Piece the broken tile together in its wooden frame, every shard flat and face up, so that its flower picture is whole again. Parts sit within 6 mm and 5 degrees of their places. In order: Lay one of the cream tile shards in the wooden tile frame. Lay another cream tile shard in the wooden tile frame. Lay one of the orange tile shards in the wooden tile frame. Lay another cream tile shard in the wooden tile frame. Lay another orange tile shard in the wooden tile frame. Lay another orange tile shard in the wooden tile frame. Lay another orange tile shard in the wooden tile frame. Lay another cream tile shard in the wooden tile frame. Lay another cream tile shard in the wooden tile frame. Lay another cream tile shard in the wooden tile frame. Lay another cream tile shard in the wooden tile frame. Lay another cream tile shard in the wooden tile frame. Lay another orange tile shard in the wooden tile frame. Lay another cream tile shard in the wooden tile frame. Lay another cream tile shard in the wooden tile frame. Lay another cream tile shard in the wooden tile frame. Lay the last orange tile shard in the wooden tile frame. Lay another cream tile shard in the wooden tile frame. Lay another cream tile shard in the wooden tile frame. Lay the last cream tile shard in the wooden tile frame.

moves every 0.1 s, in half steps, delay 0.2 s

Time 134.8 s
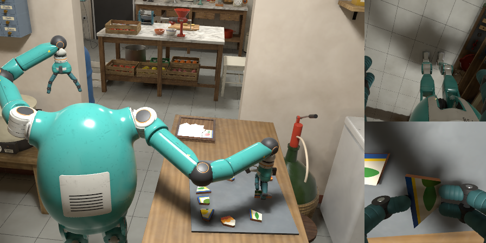C528 R591734543500600500505500600031t500475630i512523631m488523631e525689510 L356671651500600500598500519126t500575645i512426647m488426647e302645612

R460494601500538500500e519510528
R461494605501540502500e525494529
R457494607501542502500e531484534
R453494615500542500500e536478538
R451496619500544500500e540482550
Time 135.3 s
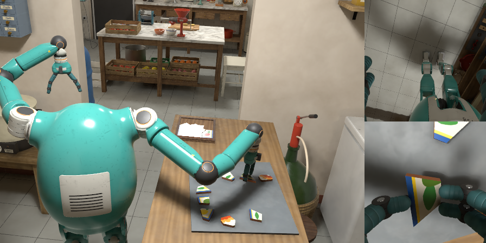C528 R578732573500600500543500590030t500475629i512523631m488521630e531692519 L356671651500600500598500519126t500575645i512426647m488426647e302645612

R452496621501546502500t500508497i500490496m500497499e542482564
R453496622503546501500e541480574
R452496621503546501500e537482579
R451496619503546501500e536470584
R451498619501546502500t500508497i500488496m500499501e532472592
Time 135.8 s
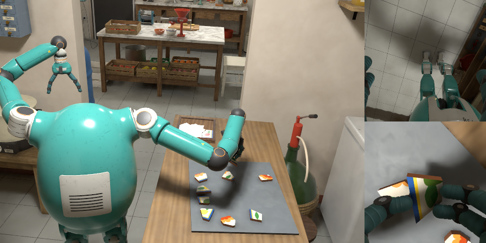C528 R565731606500600500576500565026t500477629i512525631m488515628e542686537 L356671651500600500598500519126t500575645i512426647m488426647e302645612

R451498619501546502500e524482602
R452500621502546499500
R452502621502544499500i500487495m500498500
R453502618501544502500
R459504609501540502500
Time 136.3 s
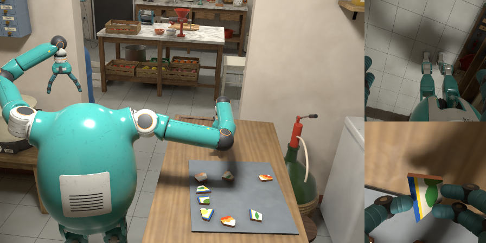C528 R552731639500600499596500528025t500478630i512525632m488514628e548680565 L356671651500600500598500519126t500575645i512426647m488426647e302645612

R462506597502536499500
R463506591502536499500
R463506591503534501500
R465508587503532501500
R469512578503528501500e471518574
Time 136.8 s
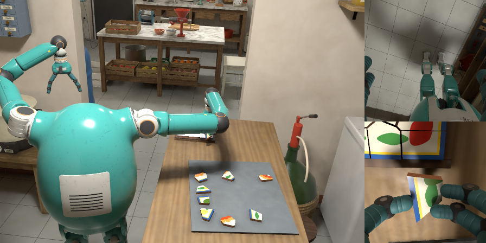C528 R541732666500600499600500492024t500478630i512525632m488513628e544677592 L356671651500600500598500519126t500575645i512426647m488426647e302645612

R472516565502524499500e471516564
R481518542502514499500
R490522521500506500500
R498512508
hold
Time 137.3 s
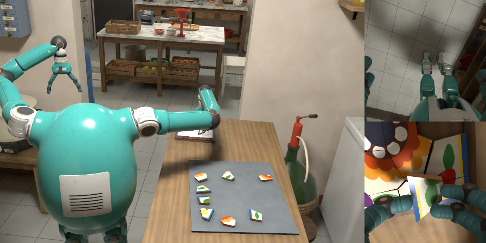C528 R535736681500600499597500475024t500478630i512525632m488513628e538681606 L356671651500600500598500519126t500575645i512426647m488426647e302645612

R500500500503500501500
hold
Rt500507497i500487494m500501500
R500500500 B501500501
B509501509
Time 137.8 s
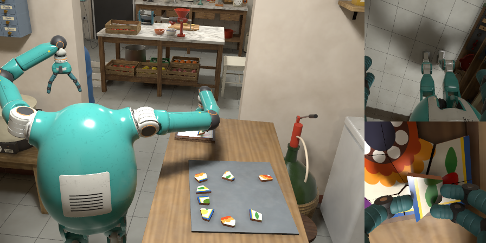C528 R535737681500600500597500474024t500478630i512525632m488513628e537683607 L356671651500600500598500519126t500575645i512426647m488426647e302645612

B523502523
B537503537
R495504510497500499500 B543503543
B540503539
B527502526
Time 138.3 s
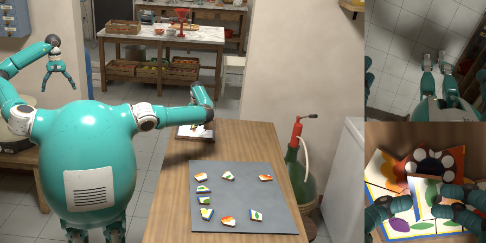C528 R518738707500600500599500484025t500477630i512524632m488514628e528683632 L343671659500600500596500529126t500575645i512426647m488426647e293645615

B510501511
hold
hold
R502500499
hold
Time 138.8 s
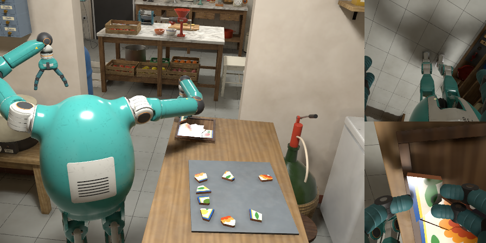C528 R509737717500600500599500488025t500477630i512524632m488514628e522683645 L337670661500600500594500533126t500575645i512426647m488426647e288645615

hold
hold
hold
hold
hold
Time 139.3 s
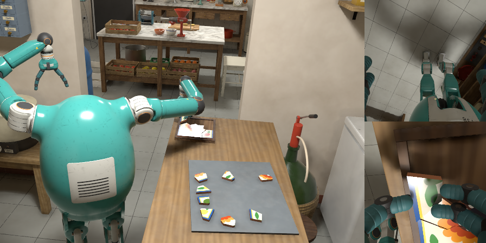C528 R509737718500600500599500488025t500477630i512524632m488514628e522683644 L336671662500600500594500533126t500575645i512426647m488426647e288645615

hold
R500504500500502500500
R498510501500506500500
R497512499500506500500
R498510501
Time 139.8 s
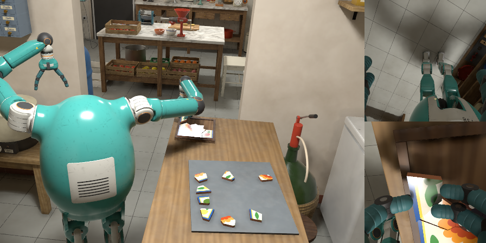C528 R508739718500600500599500486025t500477630i512524632m488514628e522683645 L336671662500600500594500533126t500575645i512426647m488426647e288645616

R500510500
R500510500
R499508498
R501506497
R503506496t500507497i500492498m500499500
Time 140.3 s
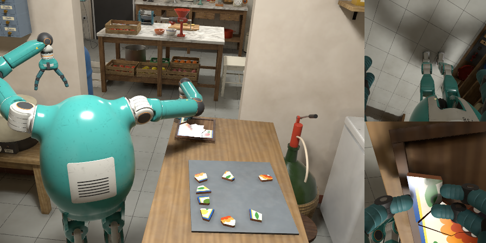C528 R508741718500600500599500485020t500480629i512520630m488514628e522685644 L336671662500600500594500534126t500575645i512426647m488426647e288645616

R501506497t500498502i500503503m500504502
R500498500
Rm500504502
hold
hold
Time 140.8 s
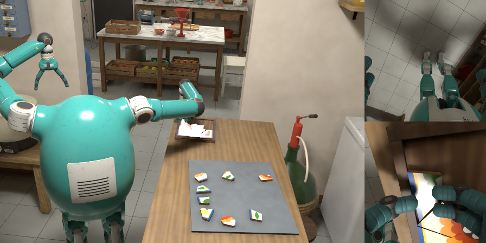C528 R508742718500600500599500485018t500482629i512516630m488517630e522685644 L336671662500600500594500534126t500575645i512426647m488426647e288645616

hold
R500496500t500497500i500504500m500504500
R500488500t500491501i500509500m500508500
R500478500t500492501m500508500
R500472500t500494500
R500476500500496500500
R500484500500490500500m500502500
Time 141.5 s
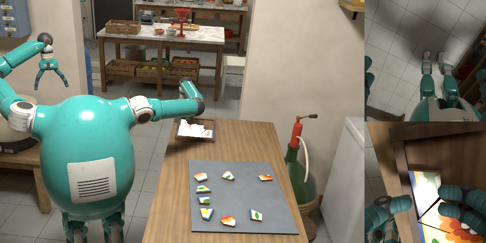C528 R508738718500600500599500485033t500474630i512524630m488524630e522683644 L336671662500600500594500533126t500575645i512426647m488426647e288645616

R501492502499474503500i500501500
R501498502500458504500t500497500i500503500m500503500
R501504502498440505500
R502506504498424505500t500496500i500504500m500503500
R503508505499416507500
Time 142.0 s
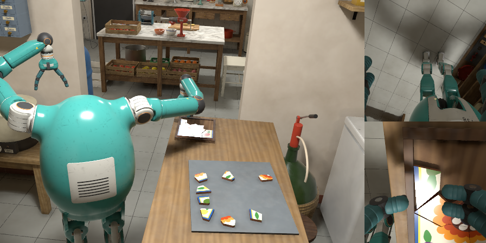C528 R508735718498600500600502504037t500472630i512526630m488527631e522682644 L336671662500600500594500534126t500575645i512426647m488426647e288645616

R503508505497414508500t500498500i500503500m500503500
R502510504496416504500m500502500
R500510504496420504500t500499500
R499510503496432504500
R500510504496446502500
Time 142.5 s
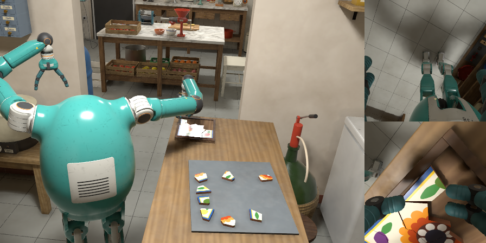C528 R509738719495600493564509577046t500468630i512531631m488531631e518683649 L336671662500600500594500533126t500575645i512426647m488426647e288645616

R501512502497466499500
R500512500498484501500
R500508500
hold
hold
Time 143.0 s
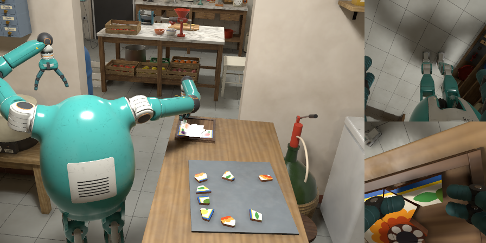C528 R509741719496599488533512594046t500468630i512531631m488531631e516684652 L336671662500600500594500533126t500575645i512426647m488426647e288645616

R500502500
R500506500
R500510500
R500510500
R500510500
R500510500
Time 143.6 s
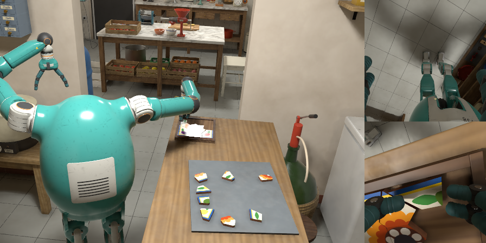C528 R509742719496599488533512594046t500468630i512531631m488531631e516685652 L336671662500600500594500534126t500575645i512426647m488426647e288645616

R498508496
R498504492
R497500490
R496498491
R497498490
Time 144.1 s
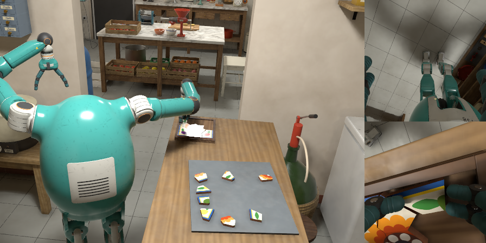C528 R509744718496599488533512594046t500468630i512531631m488531631e517685650 L336671662500600500594500533126t500575645i512426647m488426647e288645616

R498500492
hold
R499500498
hold
hold
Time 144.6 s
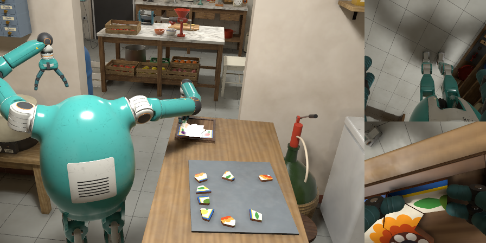C528 R508744716496599489533512594046t500468630i512532631m488531631e518685649 L336671662500600500594500534126t500575645i512426647m488426647e288645616

R500490500
R500480500
R502474495504500503500
R504474485504500507500
R513478467505502511500
R517482449507504514500e549466436
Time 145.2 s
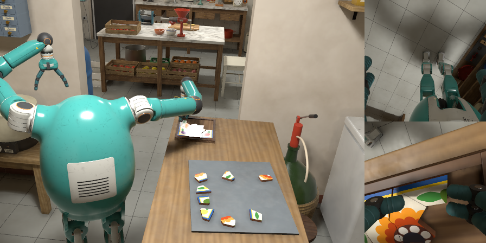C528 R508740716494599490533511594046t500468630i512531631m488531631e519683648 L336671662500600500594500533126t500575645i512426647m488426647e288645616

R520484437507504514500
R519486435506504513500e545468420
R517490431505506511500e538502419
R519490430506506508500e532526415
R525492419506506508500e529534401
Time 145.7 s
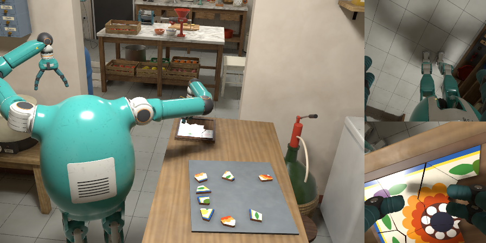C528 R512735701483598497535509593046t500468630i512531631m488531631e531675631 L336671662500600500594500534126t500575645i512426647m488426647e288645615

R528492404505508506500e524532386
R532492388507510505500
R536488378508510503500
R536488370508510498500
R535490367507512496500
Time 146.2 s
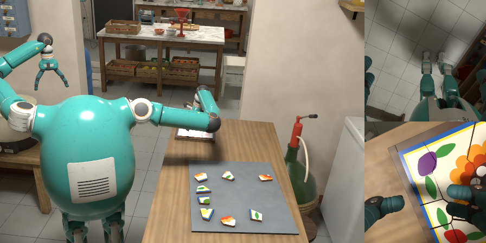C528 R521732672477597507542503591046t500468630i512531631m488531631e538685594 L336671662500600500594500534126t500575645i512426647m488426647e288645616

R535494367506512495500
R532496366505510493500
R529498365503510492500
R528496368503512492500e426510378
R528498368502512490500t500499500m500501500e416524392
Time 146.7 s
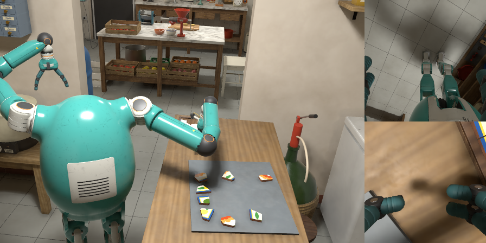C528 R530730635484597516552494585046t500468630i512531631m488531631e527689553 L336671662500600500594500534126t500575645i512426647m488426647e288645616

R527500369499512489500e409514402
R527500369496512488500e408504414
R528500366495510489500e406514432
R526502367494510492500e410510444
R526504367492512493500e417490449
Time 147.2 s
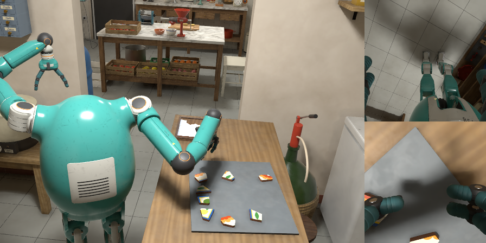C528 R538729598496598517560488579048t500467630i512531631m488532631e502694528 L336671662500600500594500534126t500575645i512426647m488426647e288645615

R527502369490512494500e427500465
R526502367491510495500e438508477
R526506367492510497500e446498480
R526506367490510498500e457486481
R526506367491510500500e470488488
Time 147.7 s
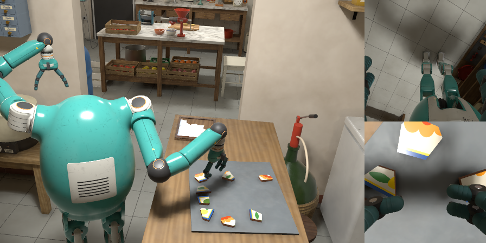C528 R545730561503599511567490573048t500467630i512531631m488532631e482693518 L336671662500600500594500534126t500575645i512426647m488426647e288645615

R524510368492512502500e481496494
R524512368490512503500e492498497
R523514370490510503500e504496498
R519516386492508502500e510496502
R515518408494506501500e513496503
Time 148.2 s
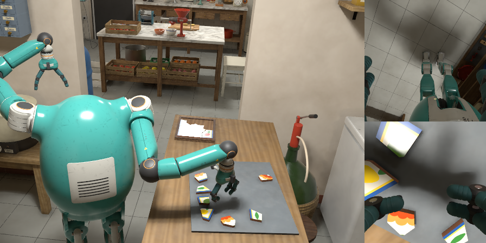C528 R552733525502600503574497567048t500467630i512531631m488532631e478691516 L336671662500600500594500534126t500575645i512426647m488426647e288645616

R512520438496504500500e513500503
R508522467
R505520488498502501500
R503510496
hold
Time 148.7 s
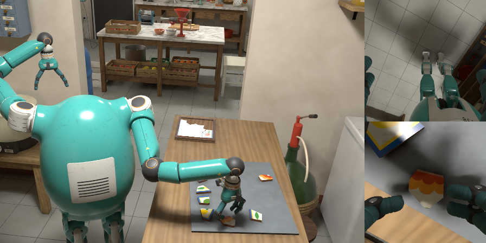C528 R554738509501600501577499564048t500467630i512531631m488532631e480691517 L336671662500600500594500533126t500575645i512426647m488426647e288645615

hold
R501518502
R504534503498498501500
R504532503
R503520501t500503500i500496500m500496500
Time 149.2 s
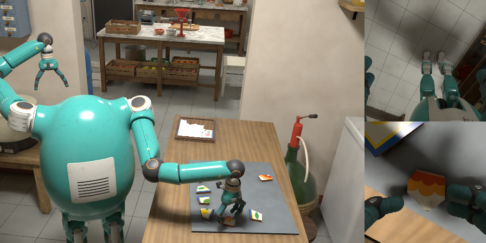C528 R555742509500600500577500564048t500467630i512531631m488532631e481693518 L336671662500600500594500533126t500575645i512426647m488426647e288645616

R500510500t500504500i500495500m500495500
Ri500495500m500495500
Ri500499500m500500499
Rt500506498i500497499m500498499
hold
hold
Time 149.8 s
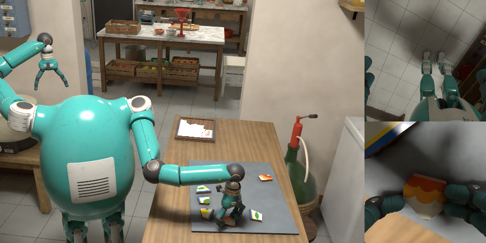C528 R555745510500600500577500564044t500469630i512530630m488530630e481694518 L336671662500600500594500533126t500575645i512426647m488426647e288645616

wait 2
R500500500500500500500
R501498502
R501494502
R500488500
R498482501
R499480503500498500500t500506498i500495498m500496499
R498480510500496500500
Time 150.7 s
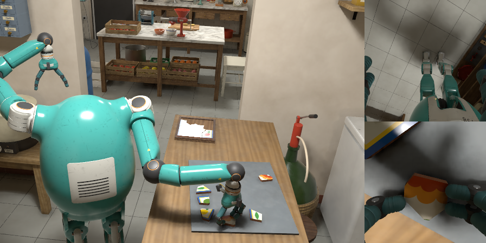C528 R555743510500600500577500564044t500469630i512530631m488530631e481693518 L336671662500600500594500534126t500575645i512426647m488426647e288645616

R496482520500492500500t500507497i500494498m500495498
R494484532500486500500
R493484544500480500500t500509497i500493498m500494498
R493486553500476500500
R491486563501474502500
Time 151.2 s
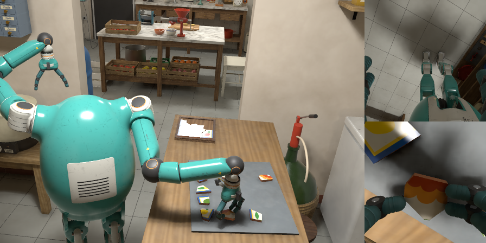C528 R554738515500600499571500571044t500469630i512530631m488530631e480692517 L336671662500600500594500534126t500575645i512426647m488426647e288645616

R490488570501470502500
R490488574500466500500e503510505
R487490578502464499500
R485492583503462501500
R484494590501460502500
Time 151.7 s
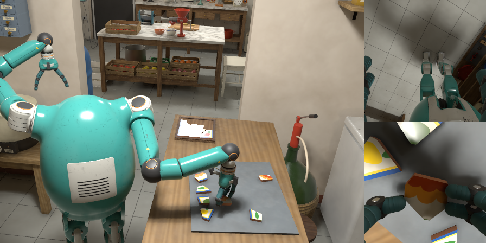C528 R551735531500600499551501586044t500469630i512530631m488530631e480693517 L336671662500600500594500533126t500575645i512426647m488426647e288645616

R484494595500458500500
R483494600500456500500e532510515
R482494605501454502500e541512520
R482498614501450502500e553510525
R482498618501448502500e562508532
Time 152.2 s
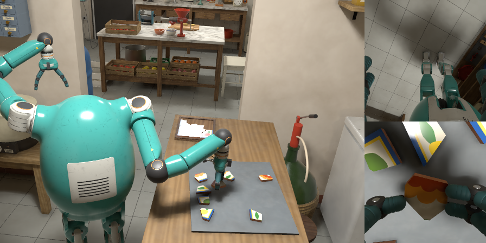C528 R546733560501600499510501600044t500469630i512530631m488530631e488696521 L336671662500600500594500534126t500575645i512426647m488426647e288645616

R482496622501446502500e571508541
R482496622500446500500e577506551
R481498625500446500500e582504562
R481496625503446501500e586486565
R481498625503444501500e586470569
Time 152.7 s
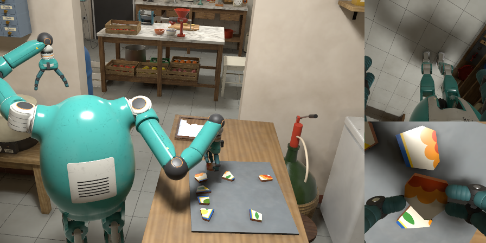C528 R541732592501600499460501592044t500469630i512530631m488530631e508697534 L336671662500600500594500534126t500575645i512426647m488426647e288645616

R480500622500446500500
R479500624500446500500
R480500626503444501500
R481502623503444501500e560464604
R480500622501446502500e552456610
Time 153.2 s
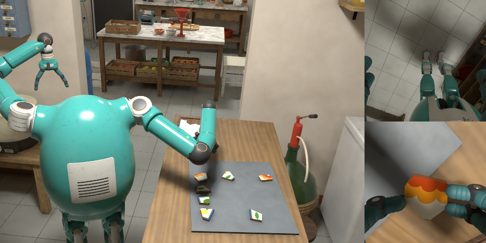C528 R536732627501600499419501559044t500469630i512530631m488530631e529692559 L336671662500600500594500533126t500575645i512426647m488426647e288645616

R480500622500446500500
R480502626502444499500
R478504627503444501500
R477506625503444501500
R478508622502446499500e495482621
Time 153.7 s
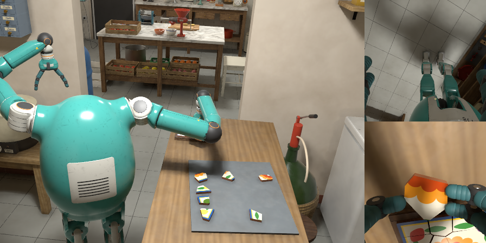C528 R530733661500600499401500510044t500469630i512530631m488530631e539683591 L336671662500600500594500533126t500575645i512426647m488426647e288645616

R480508617500448500500e486482616 Le499498498
R482506609501452502500t500509496i500492497m500493498
R482508600503456501500
R483506596503458501500
R484512590502460499500
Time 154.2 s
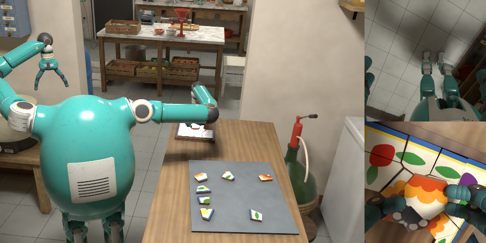C528 R525735693500600499407499462044t500469630i512530631m488530631e535677622 L336671662500600500594500534126t500575645i512426647m488426647e288645616

R485516579502464499500
R485518565501470502500
R489520546501480502500
R495520525502488499500
R498516510
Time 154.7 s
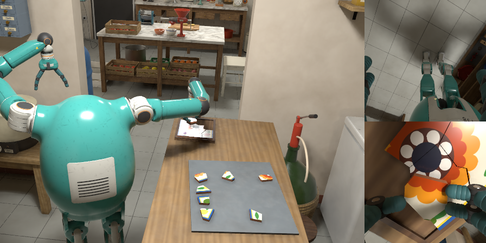C528 R521737713500600499423499436044t500469630i512530631m488530631e526681639 L336671662500600500594500533126t500575645i512426647m488426647e288645616

hold
hold
hold
R501500502
R504498503501500502500
R503500501502500504500
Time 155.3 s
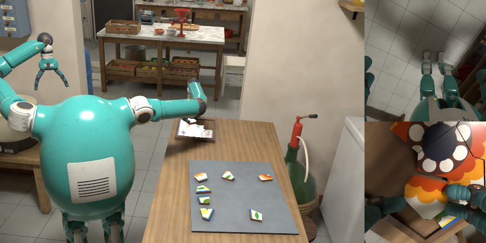C528 R521741716500600500427500432044t500469630i512530631m488530631e524683642 L336671662500600500594500533126t500575645i512426647m488426647e288645616

R502506499
R499510498
R498510496
R498508492
R499506494
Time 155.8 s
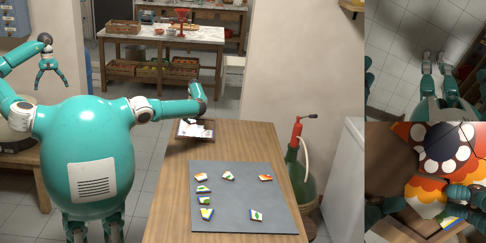C528 R521742717499600501427499432044t500469630i512530631m488530631e524684641 L336671662500600500594500534126t500575645i512426647m488426647e288645616

R499506498t500508497i500493498m500494499
Rt500503499i500497499m500498500
Rt500499500i500501500m500501500
Rt500498500i500502500m500502500
R500498500t500497500i500503502m500503502
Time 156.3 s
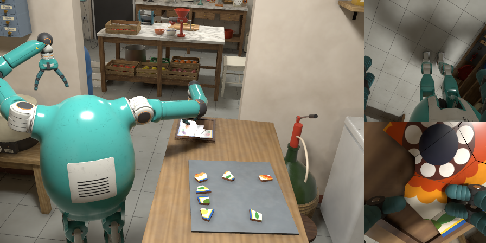C528 R521743716499600501427499432044t500469630i512530631m488530631e524684641 L336671662500600500594500534126t500575645i512426647m488426647e288645616

R500496500t500497500i500503502m500502501
Ri500501500m500501500
hold
hold
R500494500
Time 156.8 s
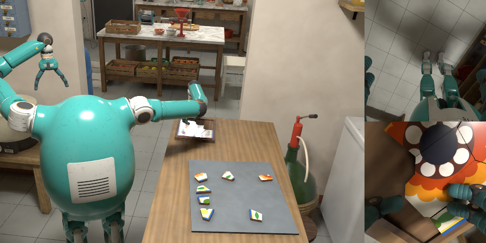C528 R521743716499600501427500432049t500466630i512532631m488532631e524684641 L336671662500600500594500534126t500575645i512426647m488426647e288645616

R502488499
R503478496501502502500
R505472487502504504500
R514472469503512505500
R521476452504520507500
R527482438504526507500e537478430
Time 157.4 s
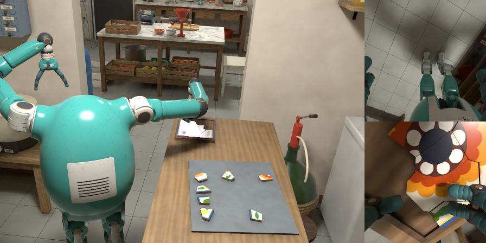C528 R522738714497600502425499434049t500466630i512532631m488532631e528680636 L336671662500600500594500534126t500575645i512426647m488426647e288645616

R528484426501530506500e535486422
R528486417501534506500e534492412
R528490412500536504500
R529490401500540504500
R531490387497544504500t500500501i500500501m500500501
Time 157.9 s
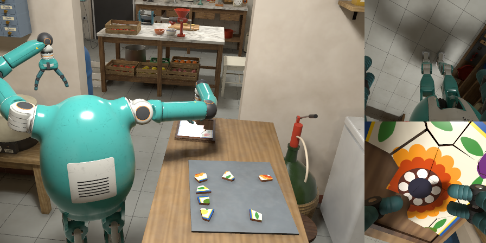C528 R529733694493600506410496457049t500466630i512532631m488532631e537677614 L336671662500600500594500534126t500575645i512426647m488426647e288645616

R530492376496550502500
R525494374496552502500
R520496370496552502500
R516498369496552500500
R510498370496552500500
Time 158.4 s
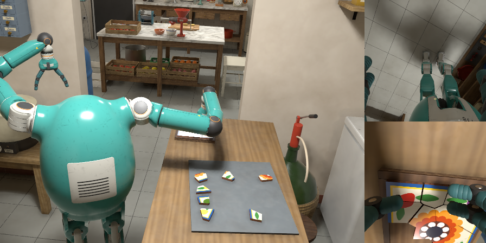C528 R536731662494599509400493500050t500466631i512533632m488533632e538684580 L336671662500600500594500534126t500575645i512426647m488426647e288645615

R505498370494552501500i500501500m500501500
R500500369494552501500
R496502370494552501500
R491504368493552499500
R486506368493550499500e411516401
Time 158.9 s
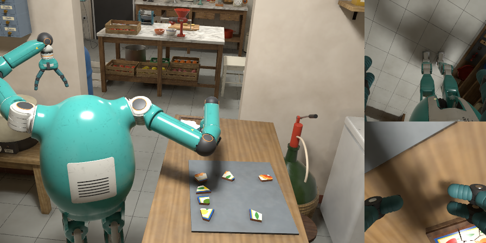C528 R538730626498600507413495549050t500466631i512533632m488533632e524686547 L336671662500600500594500534126t500575645i512426647m488426647e288645615

R481510371494550501500e399534414
R477514377494548501500e396524424
R479518394494540501500e405508440
R483522419494530501500
R488526448496520502500
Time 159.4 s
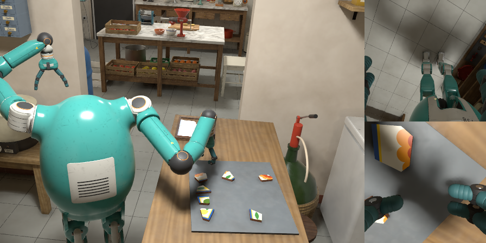C528 R534732594501600503442498581050t500466631i512533632m488533632e502691527 L336671662500600500594500533126t500575645i512426647m488426647e288645615

R493530472498512501500
R498524487
hold
hold
R498502501
